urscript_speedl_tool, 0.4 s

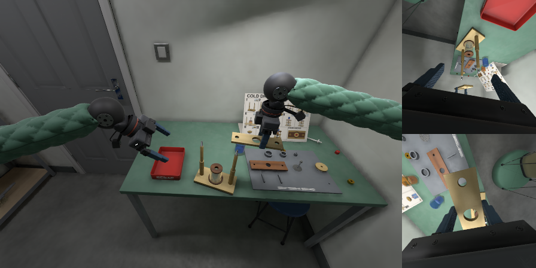R 235 395 442, 0 100 0, -23 0 -97, 57. L -128 386 401, 64 75 17, -9 -15 99, 109. Base. Camera 688, 0 64 77, 100 0 0

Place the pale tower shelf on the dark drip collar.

speedl(in_tool([-0.191, 0.040, -0.001, 0.02, 0.01, 0.17]), a=5) # right
rq_move(145) # right
speedl(in_tool([0.001, 0.000, -0.001, 0.00, 0.00, 0.00]), a=5) # left
rq_move(2) # left
set_base([0.000, 0.000, 0.000])
